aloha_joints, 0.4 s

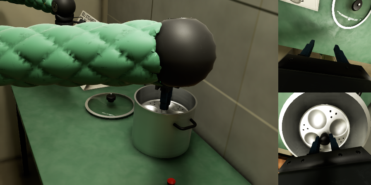R joints 104 41 -116 104 -84 71 115, 776 -177 938, 0 0 -100, 82 58 0, 30. L joints 80 62 -82 134 -94 92 -107, 552 236 982, 0 0 -100, 0 -100 0, 66. Torso joints 668. Base. Camera 190 -975 1485, 46 76 -46, 88 -48 7
[1.405, 1.076, -1.438, 2.347, -1.641, 1.611, -1.874, 0.60, 1.813, 0.711, -2.017, 1.813, -1.466, 1.245, 2.004, 0.28, 0.668, 0.000, 0.000, 0.000]

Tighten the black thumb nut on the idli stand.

[1.408, 1.075, -1.435, 2.347, -1.636, 1.614, -1.874, 0.60, 1.842, 0.700, -2.052, 1.813, -1.446, 1.227, 2.724, 0.22, 0.665, 0.000, 0.000, 0.000]
